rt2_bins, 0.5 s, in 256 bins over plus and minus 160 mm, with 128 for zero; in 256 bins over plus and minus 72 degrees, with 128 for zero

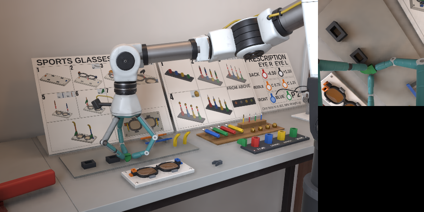R 483 186 -12, 0 0 -100, 31 -95 0, 23, tips 0 -17 166, 15 9 167, -17 10 168. Camera -278 584 369, 81 -54 -24, -55 -83 0

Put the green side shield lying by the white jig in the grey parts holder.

0 128 128 137 128 128 128 217 128 128 128 128 128 128 128 128 128
